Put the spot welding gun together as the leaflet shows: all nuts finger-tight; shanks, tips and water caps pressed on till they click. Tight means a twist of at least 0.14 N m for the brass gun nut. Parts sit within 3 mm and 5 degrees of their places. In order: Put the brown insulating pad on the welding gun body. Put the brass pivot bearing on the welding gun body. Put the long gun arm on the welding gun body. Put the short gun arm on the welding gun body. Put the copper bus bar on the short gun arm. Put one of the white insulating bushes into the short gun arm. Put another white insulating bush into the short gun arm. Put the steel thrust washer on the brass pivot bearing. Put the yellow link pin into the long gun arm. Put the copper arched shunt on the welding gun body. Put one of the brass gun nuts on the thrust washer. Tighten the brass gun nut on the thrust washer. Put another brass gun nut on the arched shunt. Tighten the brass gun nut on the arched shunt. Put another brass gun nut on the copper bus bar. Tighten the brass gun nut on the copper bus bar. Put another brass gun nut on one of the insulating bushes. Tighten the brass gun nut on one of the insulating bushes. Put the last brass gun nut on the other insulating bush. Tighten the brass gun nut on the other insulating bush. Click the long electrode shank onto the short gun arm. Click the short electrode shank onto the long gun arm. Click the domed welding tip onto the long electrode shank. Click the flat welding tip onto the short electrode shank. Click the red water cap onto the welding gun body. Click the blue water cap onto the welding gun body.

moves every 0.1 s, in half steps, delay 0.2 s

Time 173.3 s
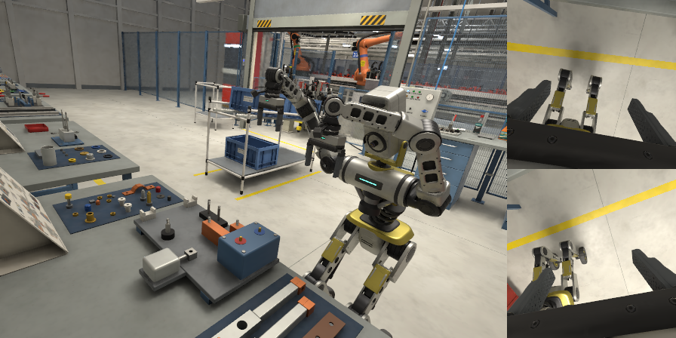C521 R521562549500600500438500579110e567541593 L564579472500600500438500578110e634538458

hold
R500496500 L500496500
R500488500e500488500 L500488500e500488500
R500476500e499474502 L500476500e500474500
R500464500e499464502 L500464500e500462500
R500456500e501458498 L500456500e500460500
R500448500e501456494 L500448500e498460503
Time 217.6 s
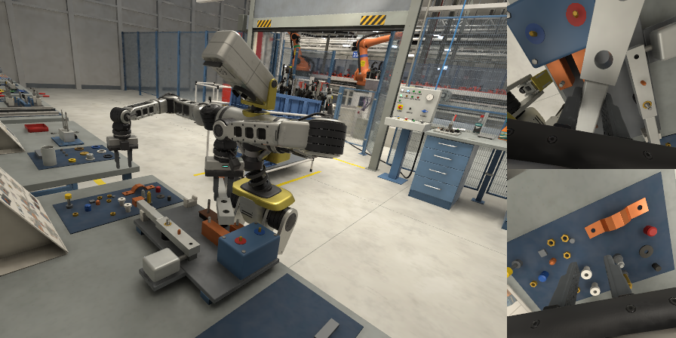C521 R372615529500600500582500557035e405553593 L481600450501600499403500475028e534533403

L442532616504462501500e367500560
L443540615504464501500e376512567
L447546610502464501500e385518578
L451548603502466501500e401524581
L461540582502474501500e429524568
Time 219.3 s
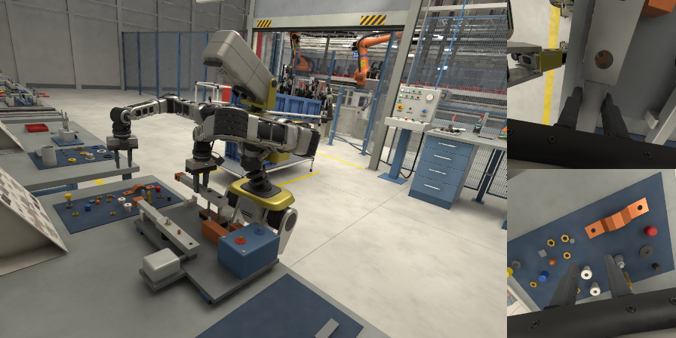C521 R372615529500600500582500557035e405553593 L460618494500600500429500430028e487539432

L499510502
L500514503
L502516501
L501520498
L500522500
L500524500
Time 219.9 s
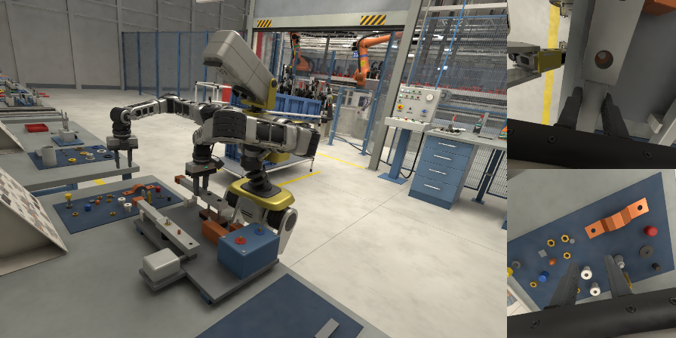C521 R372615529500600500582500557035e405553593 L460624494500600500429500430028e486542432

L500524500
L500524500
L500522500
L500520500
L502516501
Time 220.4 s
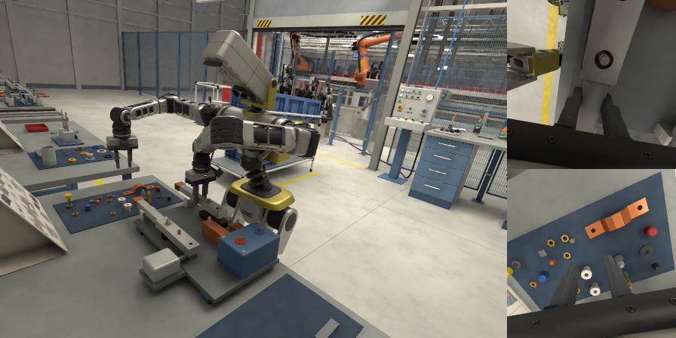C521 R372615529500600500582500557035e405553593 L460631494500600500429500430028e484546433

L502506501
L500498500500500500500
hold
hold
L500494500
L501492498
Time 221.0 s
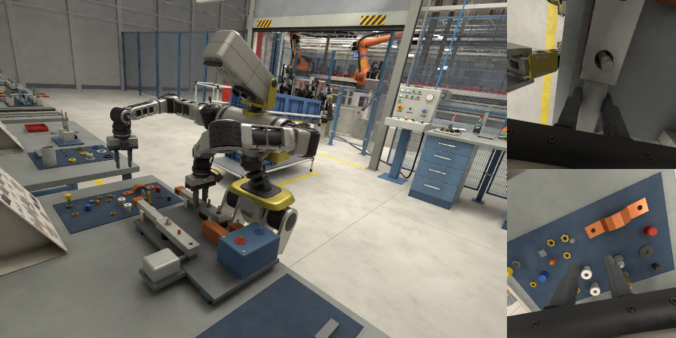C521 R372615529500600500582500557035e405553593 L460634494500600500429500430028e484548434

L500494500
L500498500
hold
L500498500
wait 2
L500496500
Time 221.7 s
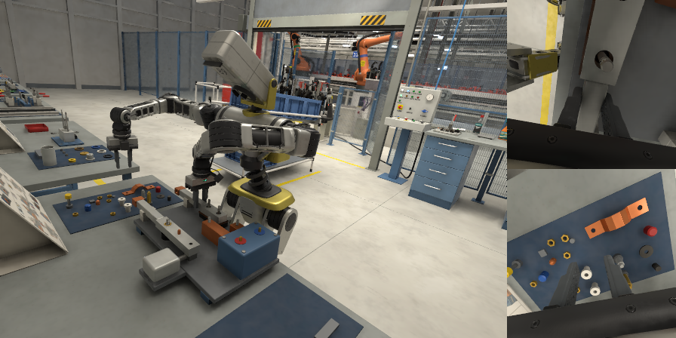C521 R372615529500600500582500557035e405553593 L460634494500600500429500430028e484547434

hold
hold
hold
L500500500500500500512
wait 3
L500492500
L500470500
L503450497498498499500
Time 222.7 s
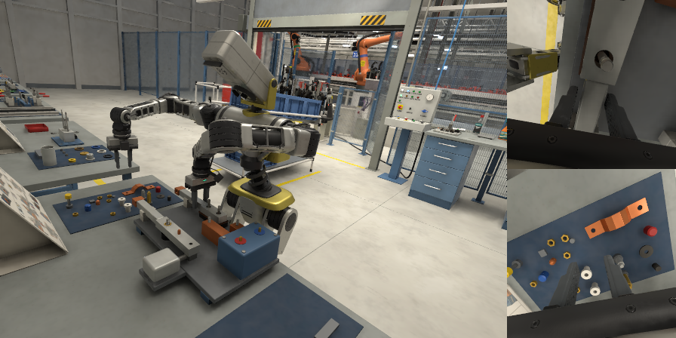C521 R372615529500600500582500557035e405553593 L460634494500600500429500430040e484547434

L508440488498496499500
L515442468500490500508
L528454434500482500500
L540464408500474500500
L546470394501468498500
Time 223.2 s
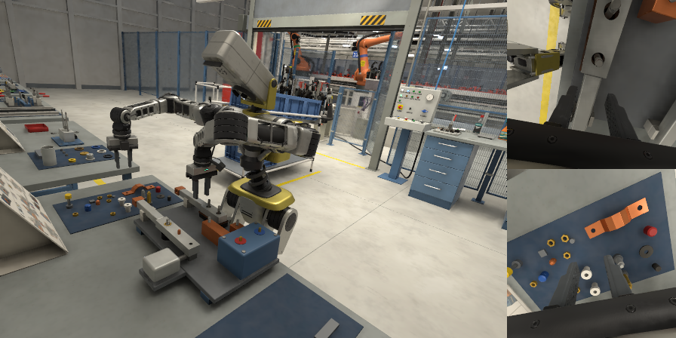C521 R372615529500600500582500557035e405553593 L462620489500600500433500426048e492538425

L547472390501466498500
L547474387498466499500
L550474387498468499500e623480452
L550474387498468499500
L548474386498466499500
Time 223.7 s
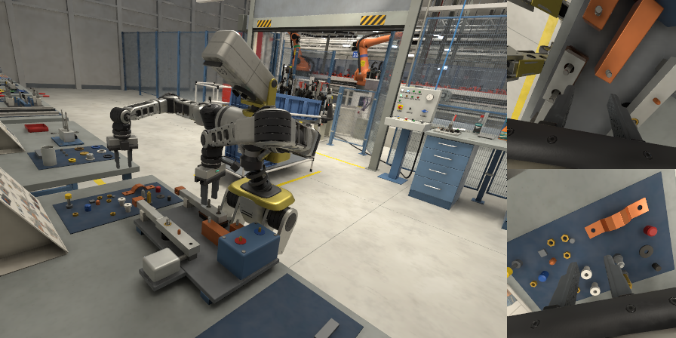C521 R372615529500600500582500557035e405553593 L476611455500600501462501408048e523532406

L548476386498466499500
L548482386498466499500
L549492384498466499500
L548504383498466499500e587520506
L548518383498466499500e572520509
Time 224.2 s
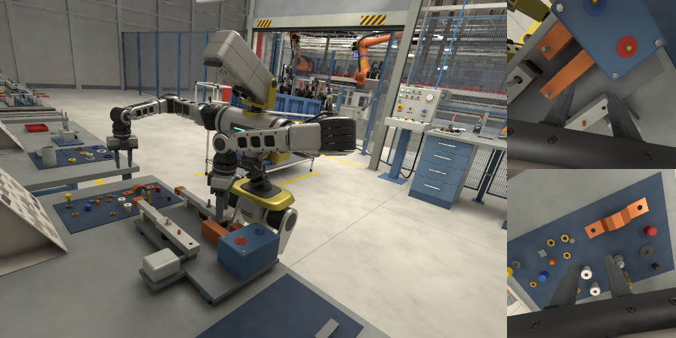C521 R372615529500600500582500557035e405553593 L488606427500600500490500400048e556535402

L548528386498468499500e556526509
L548540389498468499500e544532507
L547548390498468499500e530528505
L546552392500468500500e519522503
L544552393498470499500
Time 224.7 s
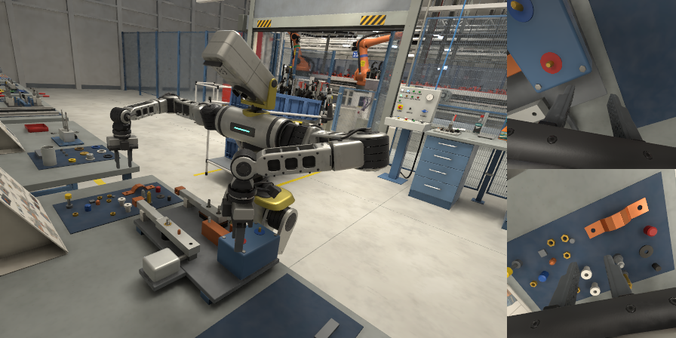C521 R372615529500600500582500557035e405553593 L501613396500600501522501402048e571543404

L544554393498470499500
L544554393497468500500
L544552393497468500500
L543552395497470500500
L542552396498470499500
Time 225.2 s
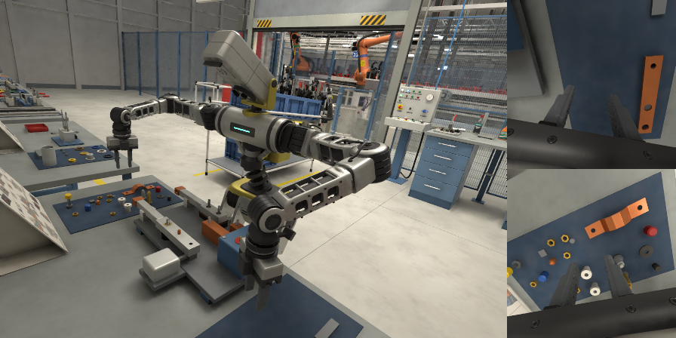C521 R372615529500600500582500557035e405553593 L514627367500600501550501414048e570549403

L537546405498474499500
L527534428497480500500
L516524453497488500500
L505512478497494500500
hold
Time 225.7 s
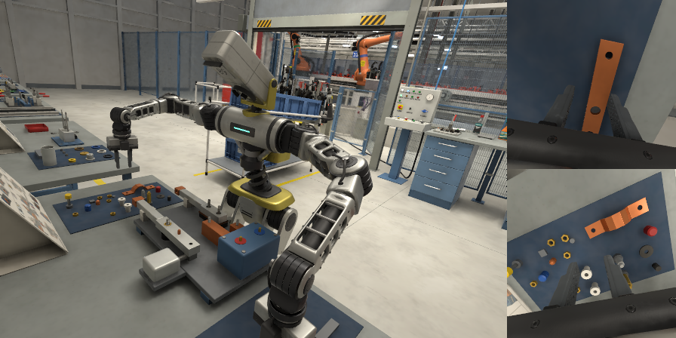C521 R372615529500600500582500557035e405553593 L524639342500600501570500428048e558558400

hold
L500518500
L502534501
L500538503
L500532500
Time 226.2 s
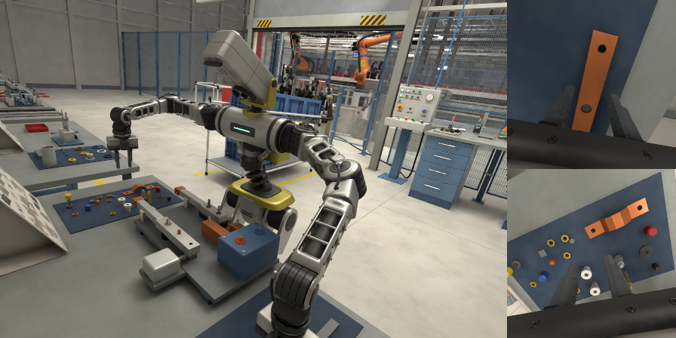C521 R372615529500600500582500557035e405553593 L524642341500600500571500429048e557561400

L500518500
hold
hold
L500500500500500500460
L500500500500500500460
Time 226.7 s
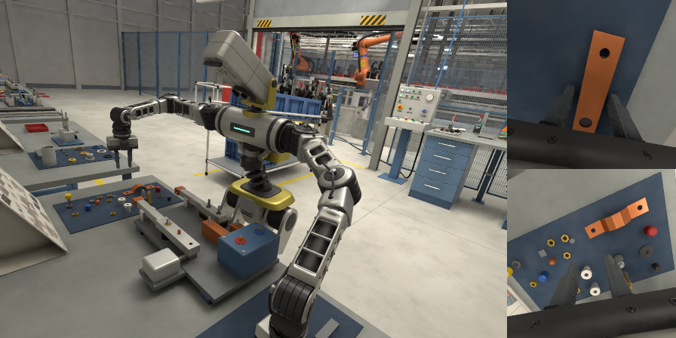C521 R372615529500600500582500557035e405553593 L524648342500600500570500429048e555563400

L500500500500500500467
hold
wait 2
R511516478500500500508 L499476502
R522534453 L498448509500504500500
R534550429 L492428525500510500500e541448504
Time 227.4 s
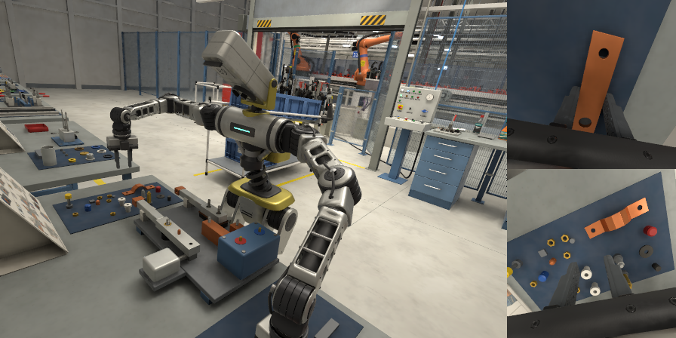C521 R374618525500600500582500557043e404554592 L524644342500600500570500429034e556562400

R543560413 L486420544500516500500e547442509
R547566406 L479414564500522500500
R544564409 L474412583502528501500
R536548428 L470414593502534501500
R523534451 L469420597500536500500
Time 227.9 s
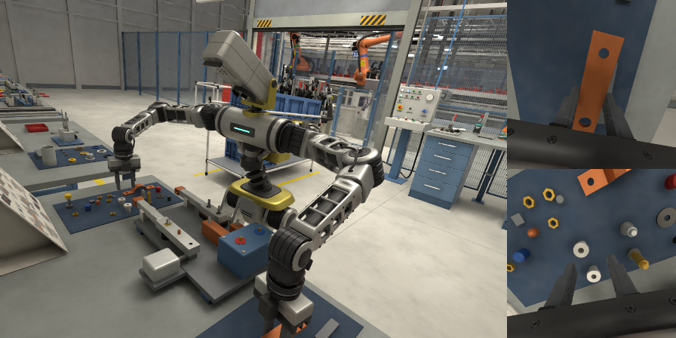C521 R384633504500600501582499557043e393565574 L520624356500600499557499418034e571548403

R511518475 L467432606501538498500
L466448613503540500500
L464464619503542500500e512486508
L462478621502544501500e500484503
L460490624502546501500
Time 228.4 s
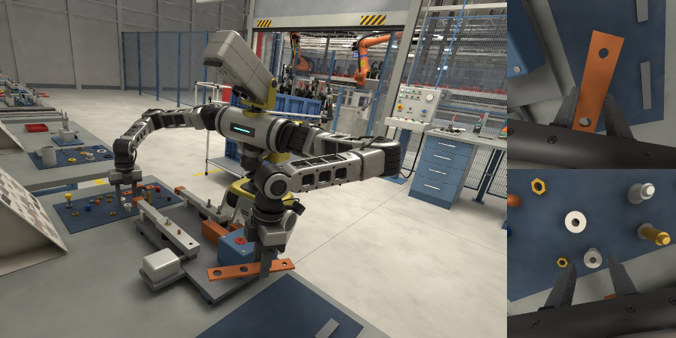C521 R388637497500600500582500557043e392569568 L511608386500600499523499403034e579544407

L461498625501546498500
L461498625501544498500
L461500625502544501500e442472485
L458504625502546501500
L457508624503546500500
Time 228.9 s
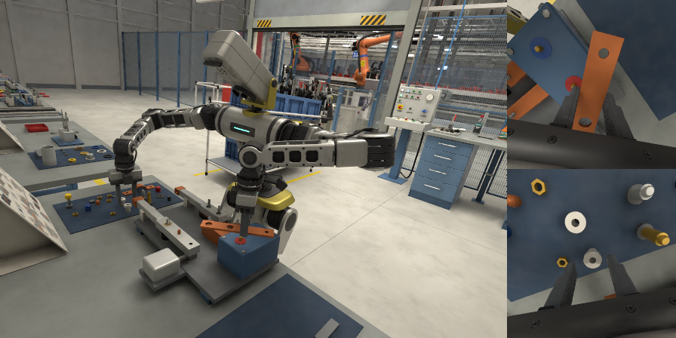C521 R388637497500600500582500557043e392569568 L500607423500600499476499403034e570538405

L455522620503544500500
L453534616503542500500
L458540614503542500500e354502507
L467540612502540501500e358510521
L481532592502530501500e390514524
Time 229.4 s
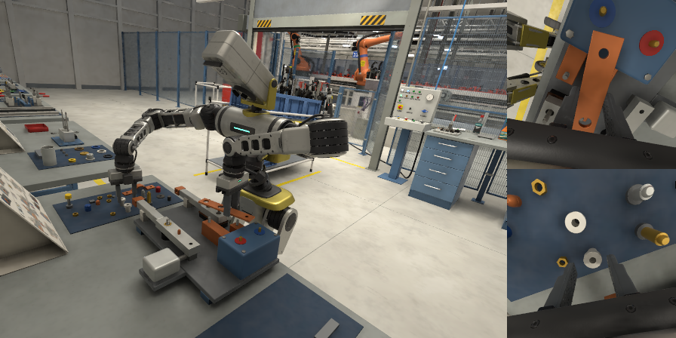C521 R387637497500600500582500557043e392569568 L489614452501600499442500419034e535535403

L492522564503522500500
L497510534
L498502511
L499498502502500501500
hold
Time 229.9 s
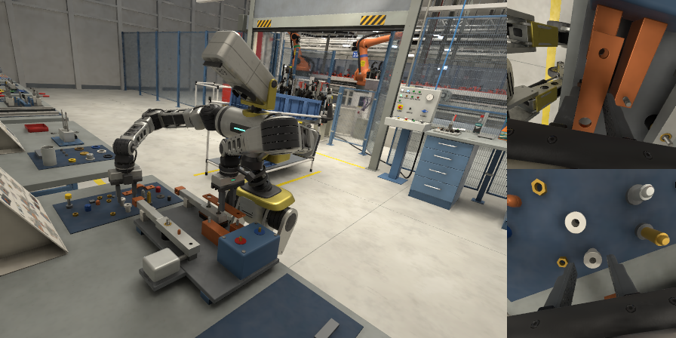C521 R388637497500600500582500557043e392570568 L487620466501600500429500430034e517537407

R500502500 L499500502
R503512500 L500506503
R504524498 L502512501
R503528500 L500516500
R500524500498500499460 L500520500502500501500
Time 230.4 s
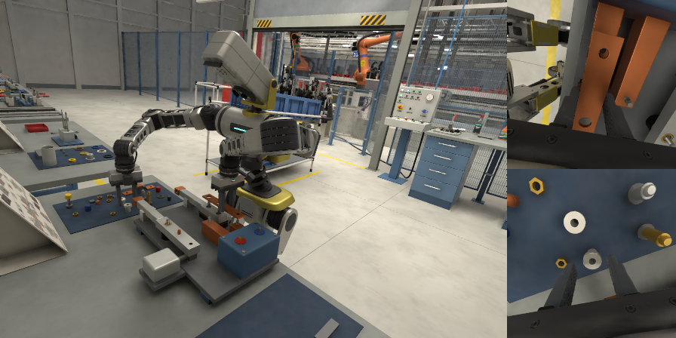C521 R388640497500600500582500557043e392570567 L487621466500600500429500430034e517539407

R500512500498500499460 L500522500
R500504500500500500460 L500524500
R500502500500500500490 L500524500
R500502500500500500490 L500520500
R500502500500500500490
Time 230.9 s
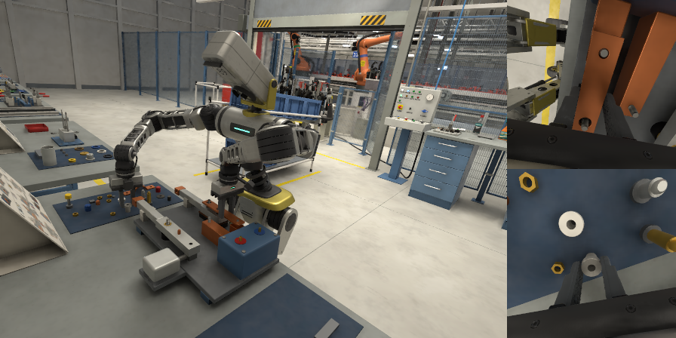C521 R388643497501600500582500557026e392571567 L487628466500600500429500430034e515544407

hold
hold
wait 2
R502476501 L500500500500500500512
R503450500 L500496500
R508432497 L500476500
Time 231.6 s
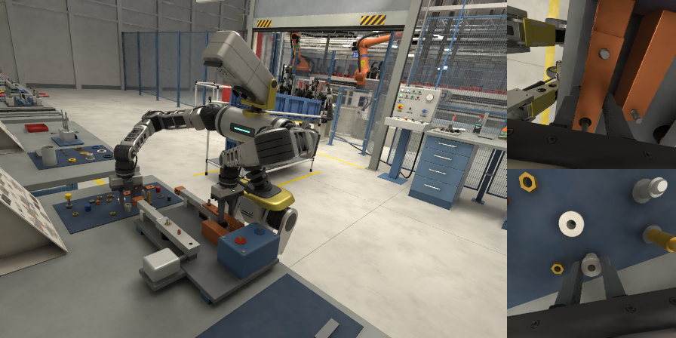C521 R388640497501600500582500557026e392571567 L487629466500600500429500430046e515545407

R520422496 L500452494
R536408492e495474496 L499444473e543454492
R554404486e492476485 L502446446
R578422480e489488470 L515452415
R599450474e486498451 L532458393
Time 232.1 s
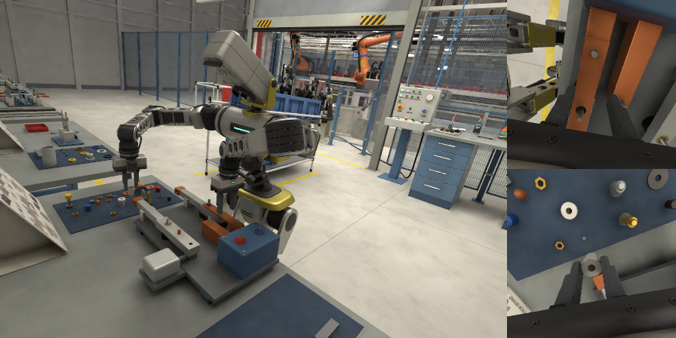C521 R396618495500600499582500557026e391565567 L487618460500600500429500430046e525536405

R611476472e486510433 L547468384
R617494471 L557480385
R620500471 L561492386
R618500470 L564498386
R618500470e512510379 L565500384
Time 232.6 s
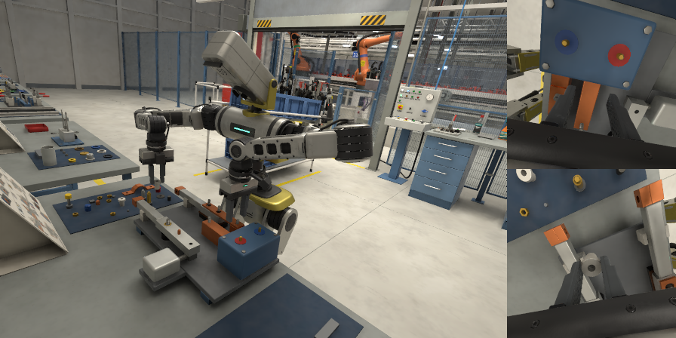C521 R427611487500600500582500557026e388568547 L499610429499600501429500430046e565538403

R618500470e523496372 L565502384
R618500470e537492368 L567502386
R618498470e550478369 L567502386
R616498473e560476378 L564502386
R607500473e570494394 L561502392
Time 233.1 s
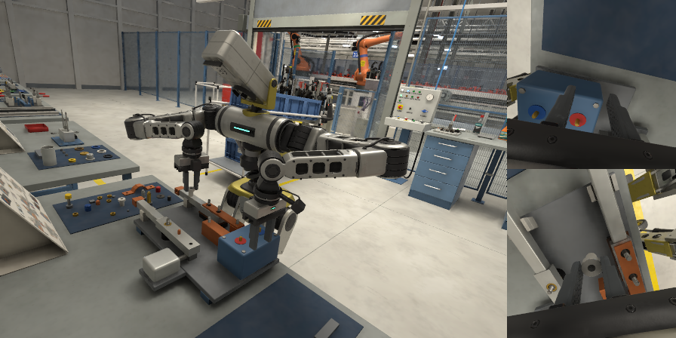C521 R460611478500600500582500557026e396567511 L517610398499600501429500430046e588547412

R585500478 L549500413
R559500487 L534500439
R529500494 L516500469
hold
hold
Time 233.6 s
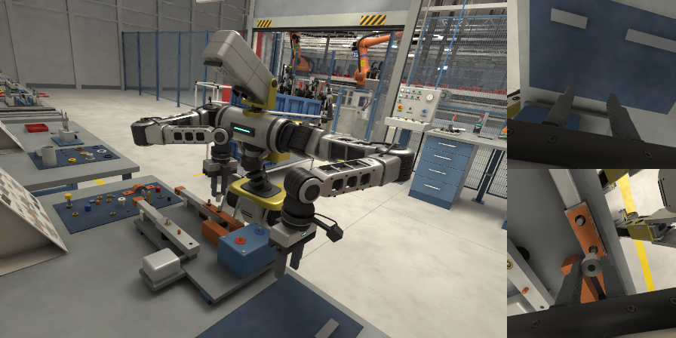C521 R480611474500600500582500557026e410566491 L529610378500600501429500430046e591549414

L500500500
R500502500
R500518500
R500532500499500502500
R500534500
